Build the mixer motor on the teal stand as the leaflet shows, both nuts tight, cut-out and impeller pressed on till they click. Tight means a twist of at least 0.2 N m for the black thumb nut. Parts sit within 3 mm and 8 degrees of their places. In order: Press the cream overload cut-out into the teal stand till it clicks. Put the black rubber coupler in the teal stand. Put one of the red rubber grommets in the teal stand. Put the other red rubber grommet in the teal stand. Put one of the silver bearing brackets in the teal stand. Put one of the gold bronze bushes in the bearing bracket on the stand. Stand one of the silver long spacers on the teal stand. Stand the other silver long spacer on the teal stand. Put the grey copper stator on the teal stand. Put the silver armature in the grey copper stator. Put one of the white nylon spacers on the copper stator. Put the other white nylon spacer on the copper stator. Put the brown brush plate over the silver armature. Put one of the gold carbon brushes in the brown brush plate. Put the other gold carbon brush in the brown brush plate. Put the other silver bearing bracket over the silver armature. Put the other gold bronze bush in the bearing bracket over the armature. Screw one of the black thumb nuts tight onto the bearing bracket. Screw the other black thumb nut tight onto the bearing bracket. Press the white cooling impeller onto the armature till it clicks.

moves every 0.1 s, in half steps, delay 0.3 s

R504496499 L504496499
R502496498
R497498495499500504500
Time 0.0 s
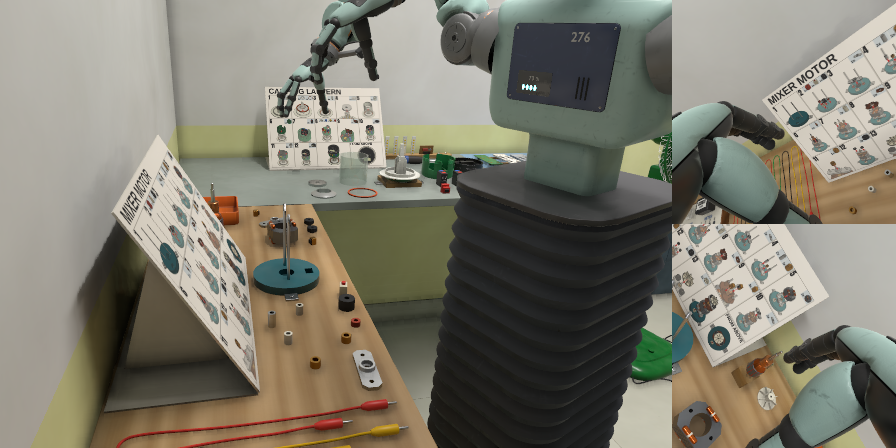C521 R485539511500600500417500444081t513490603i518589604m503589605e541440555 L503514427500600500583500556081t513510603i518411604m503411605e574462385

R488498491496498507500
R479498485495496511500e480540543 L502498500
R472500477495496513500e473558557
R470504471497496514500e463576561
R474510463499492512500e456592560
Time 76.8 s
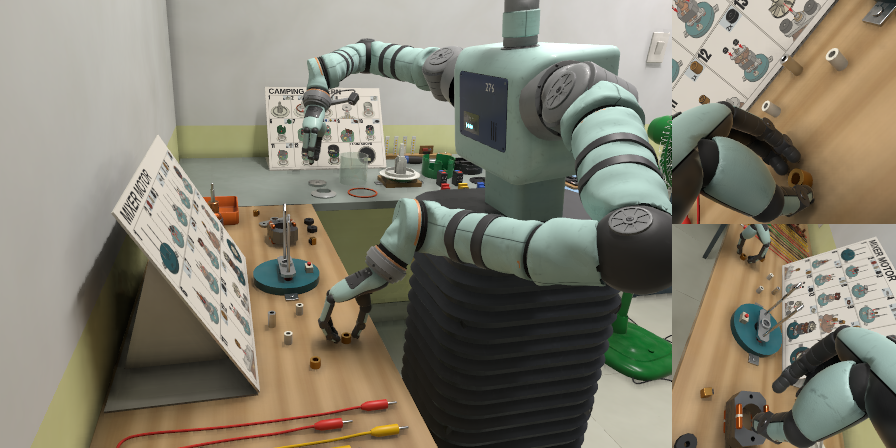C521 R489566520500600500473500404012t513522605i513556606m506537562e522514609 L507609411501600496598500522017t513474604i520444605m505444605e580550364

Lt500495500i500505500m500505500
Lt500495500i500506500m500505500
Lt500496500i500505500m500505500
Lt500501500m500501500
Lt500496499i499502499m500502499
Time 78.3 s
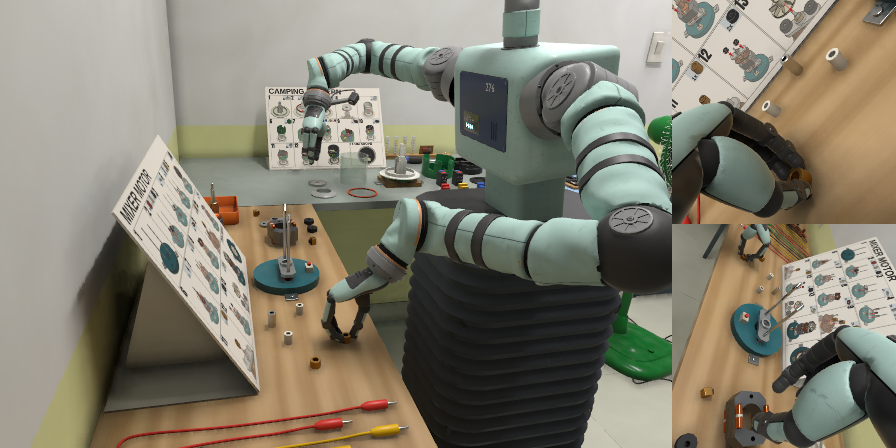C521 R489566520500600500473500404012t513522605i513556606m506537562e522514609 L507609411501600496598500522009t513471604i520450606m505450605e580550364

L488468569
L485474591e429544541
L484480599
L481480600
L483480601
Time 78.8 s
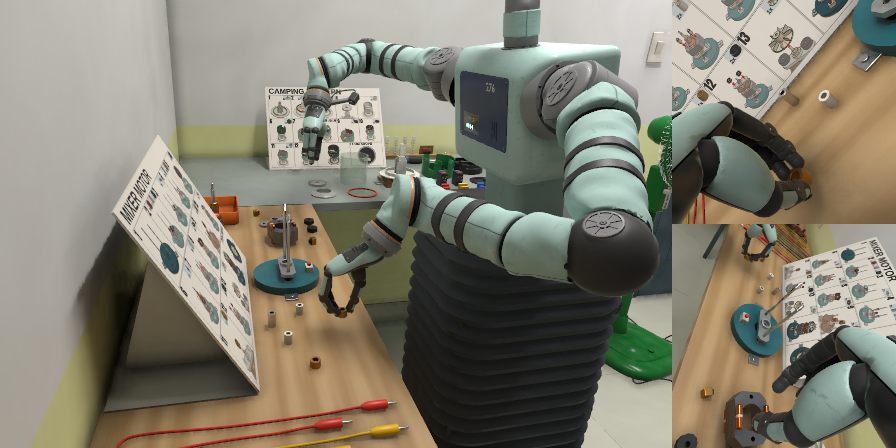C521 R489566520500600500473500404012t513522605i513556606m506537562e522514609 L506602419501600496598500522009t513471605i520450606m505450605e574552366

L483480601e424536581
L481480600e427526584
L476482589
L467484571
L455490543
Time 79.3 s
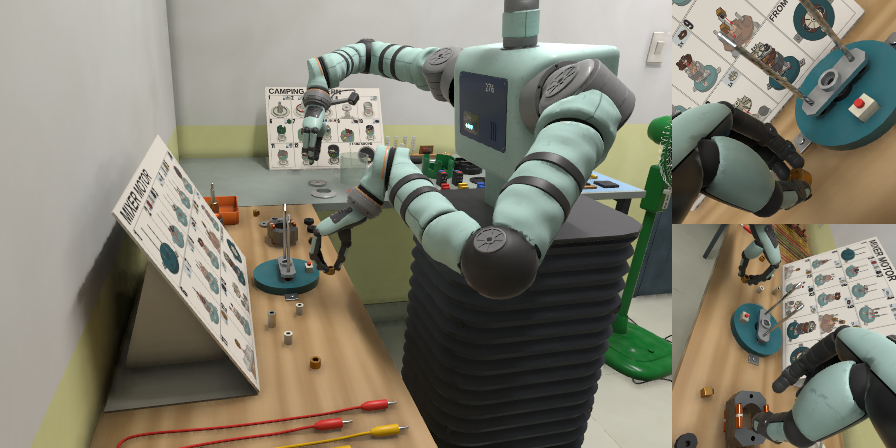C521 R489566520500600500473500404012t513522605i513556606m506537562e522514609 L500597449501600495598500522009t513471605i520450606m505450605e553564385

L441494517
L433498495
L436504483
L458512486
L483514492
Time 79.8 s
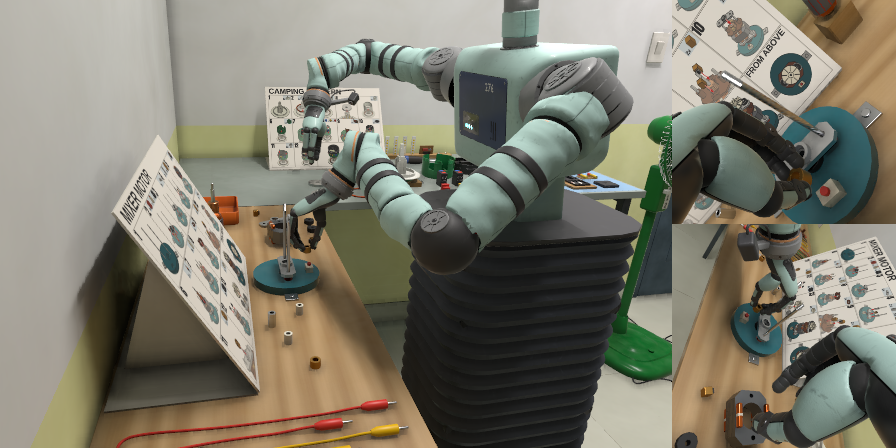C521 R489566520500600500473500404012t513522605i513556606m506537562e522514609 L487595463501600495598500522009t513471605i520450606m505450605e540565402

L499508496
hold
hold
hold
L500500498502500502500
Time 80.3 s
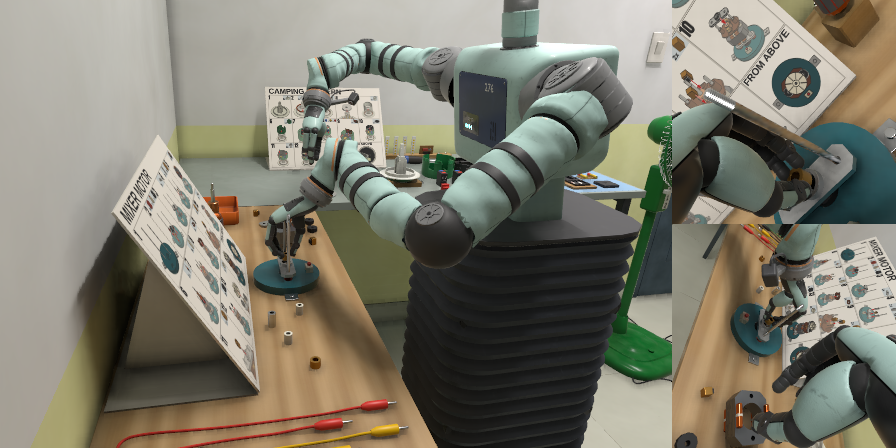C521 R489566520500600500473500404012t513522605i513556606m506537562e522514609 L479598461501600495598500522009t513471605i520450606m505450605e538563403

hold
L502500498
L502502498
L502502498
L502502498
hold
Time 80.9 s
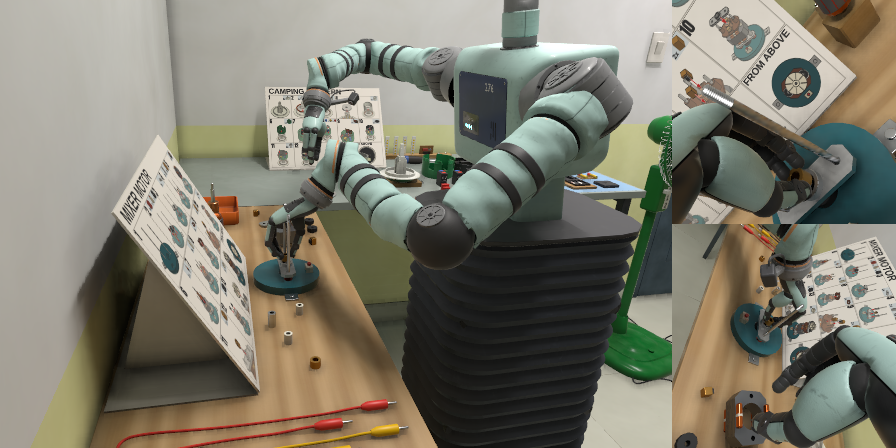C521 R489566520500600500473500404012t513522605i513556606m506537562e522514609 L479599461500600496598501522009t513471605i520450606m505450605e538564402

hold
Lm500503499
L504498499
L507498497
hold
hold
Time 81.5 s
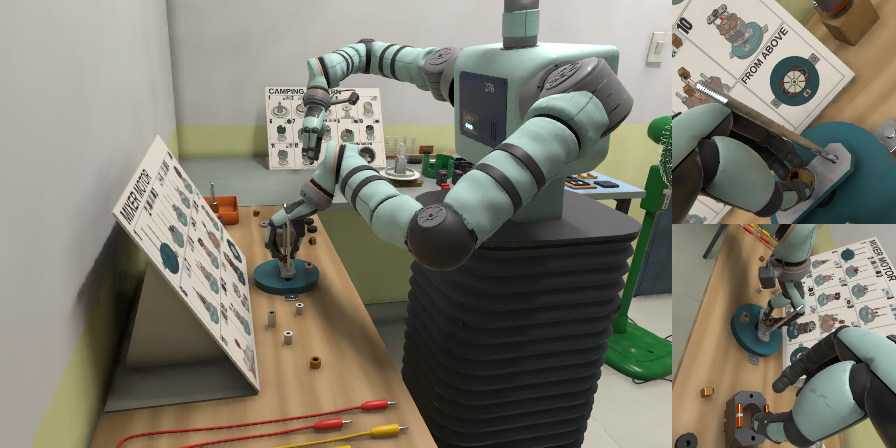C521 R489566520500600500473500404012t513522605i513556606m506537562e522514609 L479600461500600496598501522009t513471605i520450606m505450605e538564402

L504500499
L502500498
L500498500
L500498500
hold
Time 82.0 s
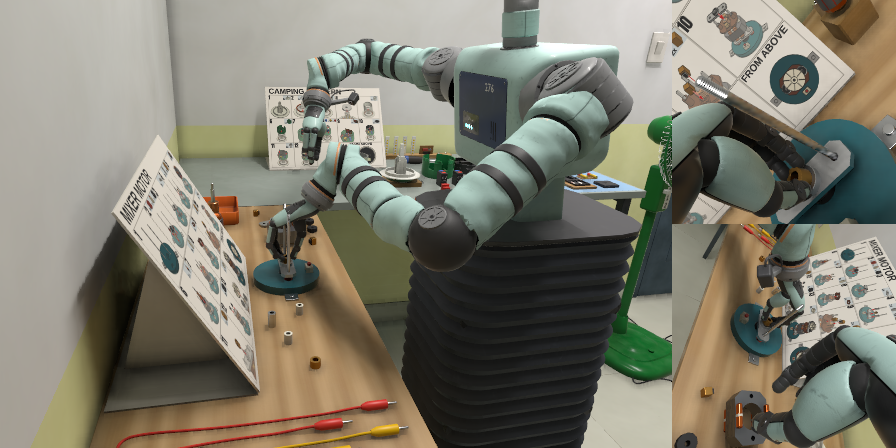C521 R489566520500600500473500404012t513522605i513556606m506537562e522514609 L480600461500600496598501522009t513471604i520450606m505450605e539564402

hold
L500498498
L498498498
L501498496
L505498497e499494496
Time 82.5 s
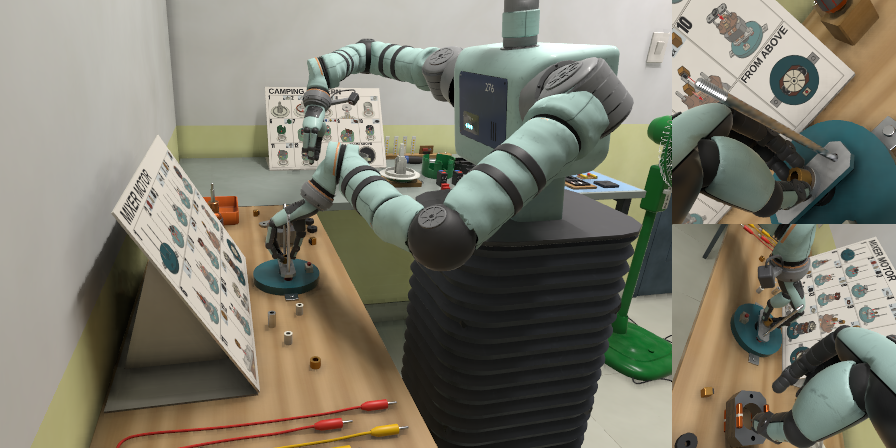C521 R489566520500600500473500404012t513522605i513556606m506537562e522514609 L479600461500600496598501522009t513471604i520450606m505450605e539564402

hold
L504498501
L503498503
L502498502
L500498502
